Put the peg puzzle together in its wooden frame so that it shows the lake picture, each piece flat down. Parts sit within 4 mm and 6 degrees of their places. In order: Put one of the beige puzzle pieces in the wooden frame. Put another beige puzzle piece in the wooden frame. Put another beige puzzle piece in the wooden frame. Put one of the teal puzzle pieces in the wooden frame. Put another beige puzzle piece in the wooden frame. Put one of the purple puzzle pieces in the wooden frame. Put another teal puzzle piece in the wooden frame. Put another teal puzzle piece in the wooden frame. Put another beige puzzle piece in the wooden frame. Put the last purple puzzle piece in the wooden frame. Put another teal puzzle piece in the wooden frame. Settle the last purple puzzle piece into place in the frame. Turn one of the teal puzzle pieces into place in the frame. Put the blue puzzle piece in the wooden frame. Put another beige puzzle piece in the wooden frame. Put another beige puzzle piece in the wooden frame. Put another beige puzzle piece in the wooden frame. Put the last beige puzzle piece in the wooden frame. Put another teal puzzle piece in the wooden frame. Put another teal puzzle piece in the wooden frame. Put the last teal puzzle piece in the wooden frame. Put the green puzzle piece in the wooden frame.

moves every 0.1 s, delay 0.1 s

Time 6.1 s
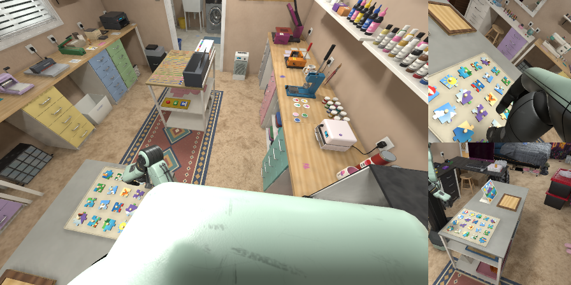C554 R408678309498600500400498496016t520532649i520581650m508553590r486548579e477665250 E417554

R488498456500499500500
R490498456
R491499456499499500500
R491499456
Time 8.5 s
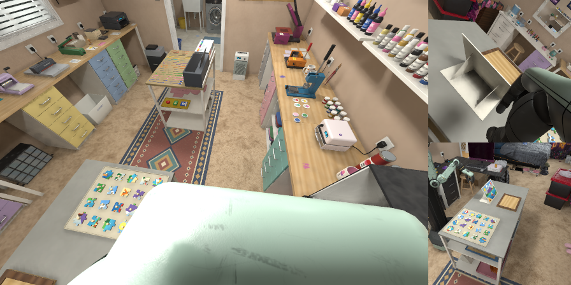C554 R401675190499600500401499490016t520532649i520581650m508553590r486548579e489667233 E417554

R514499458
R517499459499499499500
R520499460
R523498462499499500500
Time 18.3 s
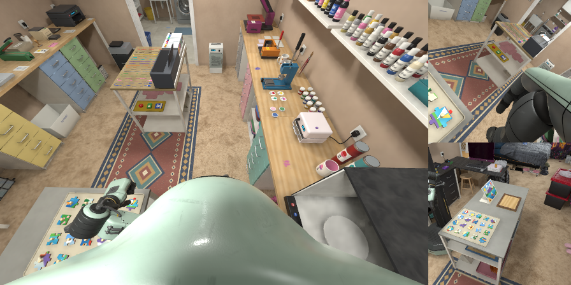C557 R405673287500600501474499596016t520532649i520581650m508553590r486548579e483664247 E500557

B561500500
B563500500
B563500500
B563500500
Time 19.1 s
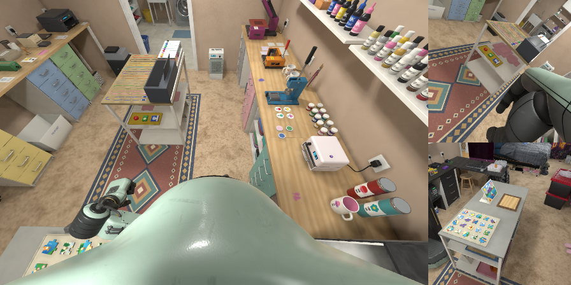C557 R405673287500600501474499596016t520532649i520581650m508553590r486548579e483664246 E500557

B549500500
B544500500
B539500501
B533500501
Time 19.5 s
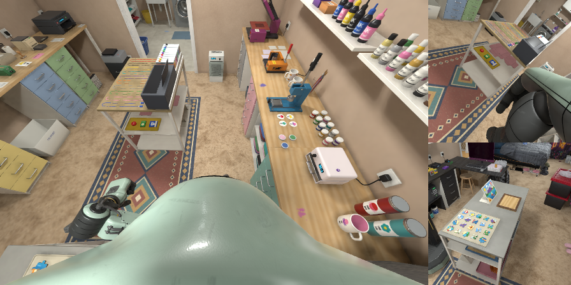C558 R405673287500600501474499596016t520532649i520581650m508553590r486548579e483664246 E500557

B527500500
B520500500
B513500500
hold
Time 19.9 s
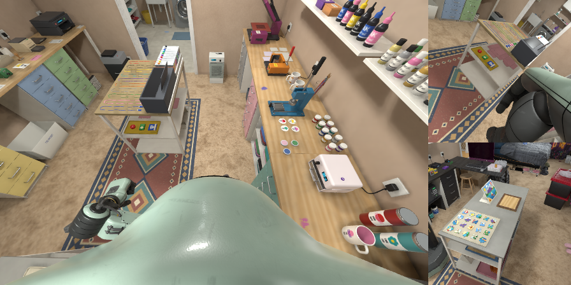C558 R405673287500600501474499596016t520532649i520581650m508553590r486548579e483664246 E500557

B502500501
B504500504
B509500510
B514500516
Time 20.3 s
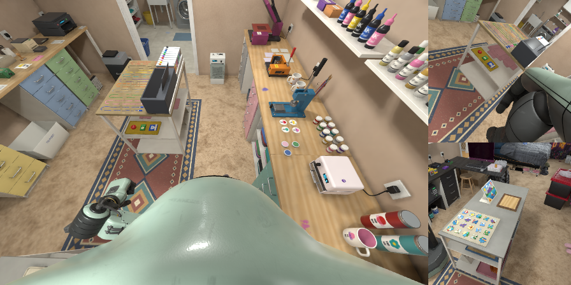C557 R405672287500600502474498596016t520532649i520581650m508553590r486548579e483664248 E500557

B518501521
B522501525
B526501528
B529501533
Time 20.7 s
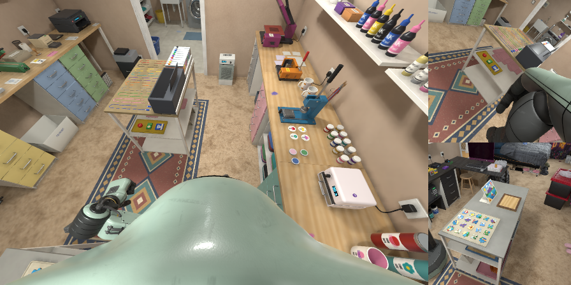C557 R405673287500600501474499596016t520532649i520581650m508553590r486548579e483664247 E500557

B533501538
R499500501 B537502542
B540502546
B543502548
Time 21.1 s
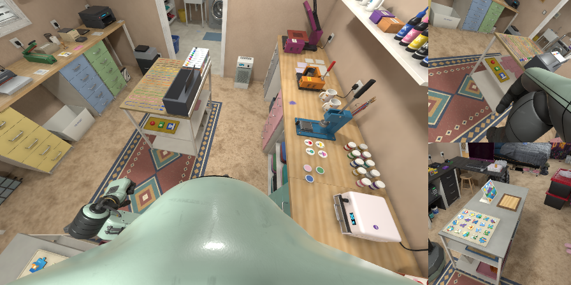C557 R404672287500600501474499596016t520532649i520581650m508553590r486548579e483664247 E500557

B546503551
R500500500 B548503555
B551503556
B553504558
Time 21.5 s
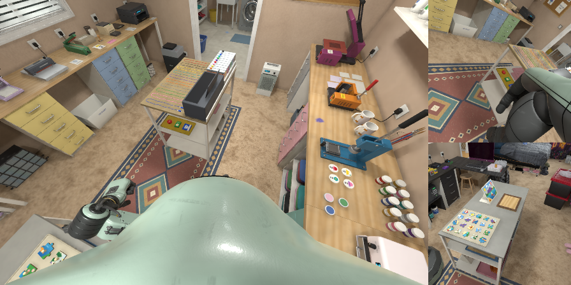C557 R404672287500600501474499596016t520532649i520581650m508553590r486548579e483664247 E500557

B556504561
B557504562
B558504565
B559505566
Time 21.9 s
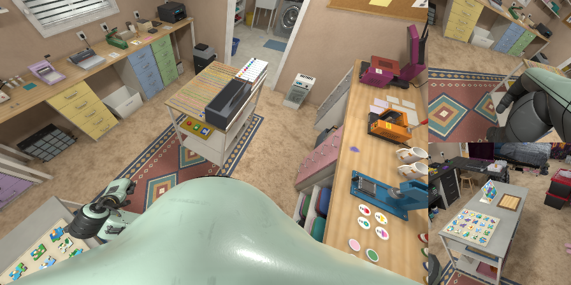C557 R404672289499600502474498596016t520532649i520581650m508553590r486548579e481665251 E500557

B561505566
R498504506 B561504566
B561504567
B561505569
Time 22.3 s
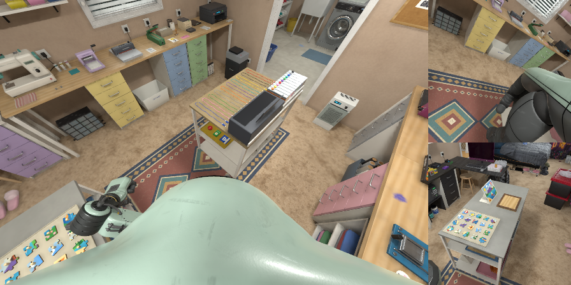C557 R404673289500600501474499596016t520532649i520581650m508553590r486548579e482665249 E500557

B560505568
B559504565
B559504564
B558504564
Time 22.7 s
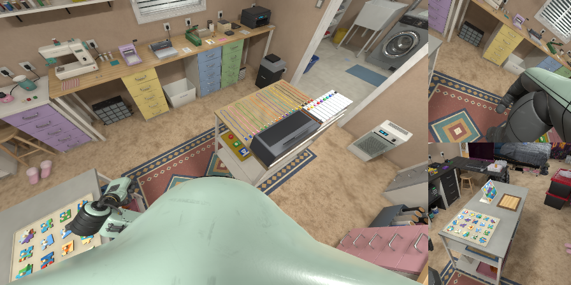C557 R405673290500600501474499596016t520532649i520581650m508553590r486548579e484665250 E500557

B557504562
B555504560
B553503557
B550503553
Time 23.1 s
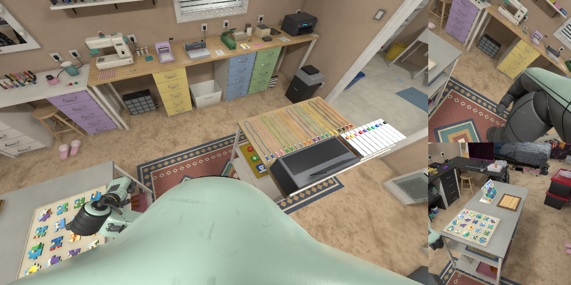C557 R404673290499600501474499596016t520532649i520581650m508553590r486548579e482665250 E500557

B548503552
B546503550
B542502544
B539502540
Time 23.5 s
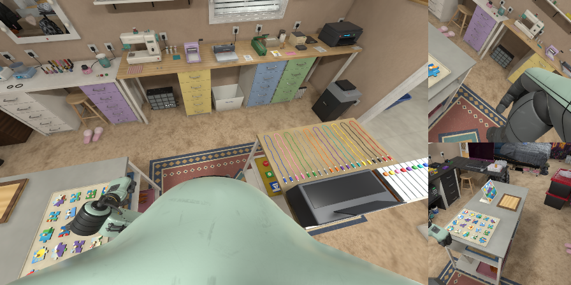C557 R404673290500600501474499596016t520532649i520581650m508553590r486548579e482665250 E500557

B536501537
B532501533
B528501530
B526501524
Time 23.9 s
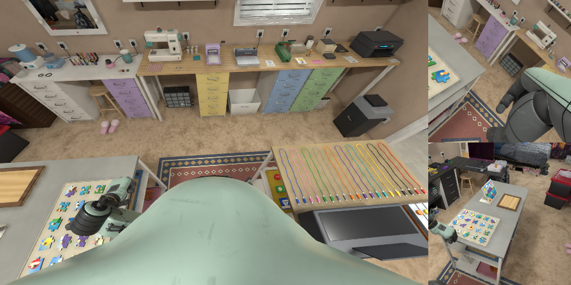C557 R405673288500600501474499597016t520532649i520581650m508553590r486548579e483665247 E500557

B522500520
R499501496 B517500516
B513500514
R501502500 B509500511
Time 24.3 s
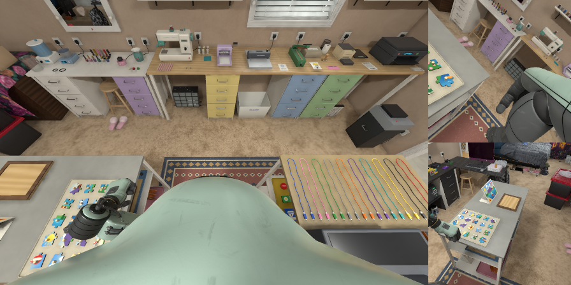C557 R405673287500600501474499596016t520532649i520581650m508553590r486548579e483665247 E500557

B504500507
B502500503
B506500502
B514500502
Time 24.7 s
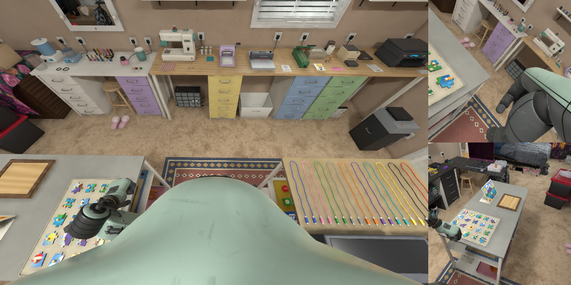C557 R405672287500600501474499596016t520532649i520581650m508553590r486548579e483665248 E500557

B522500500
B530500498
B537500497
B543500497
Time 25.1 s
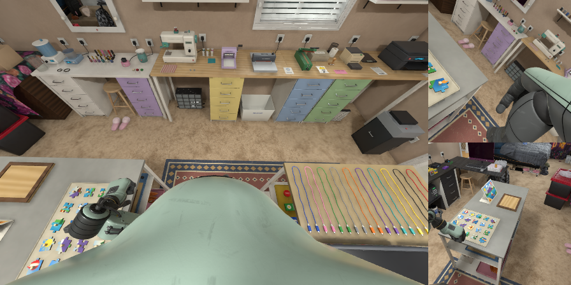C557 R405673287500600501474499596016t520532649i520581650m508553590r486548579e483665247 E500557

B548500497
B552499497
B556499497
B559499499
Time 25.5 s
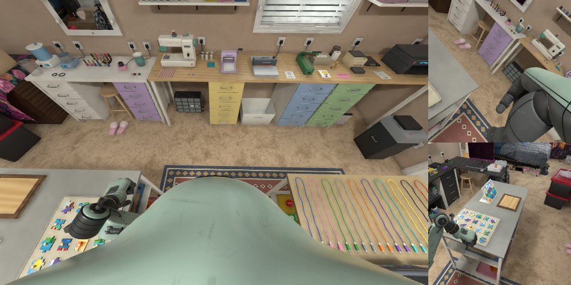C557 R405673287500600501474499596016t520532649i520581650m508553590r486548579e483665247 E500557

B562500500
B562500501
B562499500
B560499500
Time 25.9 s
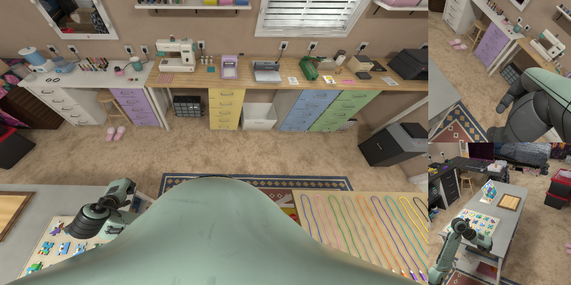C557 R405673287500600501474499596016t520532649i520581650m508553590r486548579e483665247 E500557

B558500502
B555500502
B551500500
B545500500
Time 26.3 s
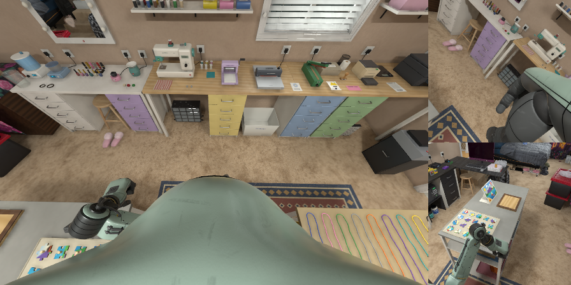C557 R405673287500600501474499596016t520532649i520581650m508553590r486548579e483665246 E500557

B539500500
B533500500
B526500500
B518500500
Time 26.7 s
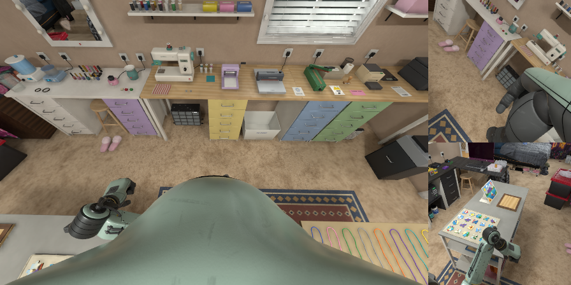C558 R405673287500600501474499596016t520532649i520581650m508553590r486548579e483665246 E500557

B510500501
hold
hold
hold
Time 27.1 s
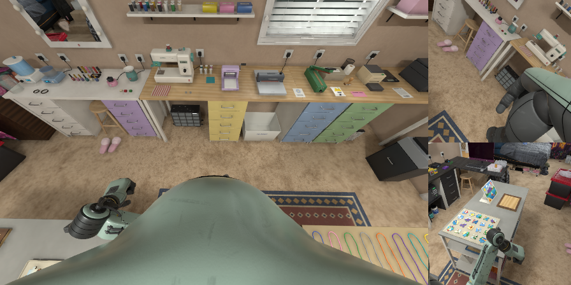C557 R405673287500600501474499596016t520532649i520581650m508553590r486548579e483665247 E500557

hold
hold
hold
hold
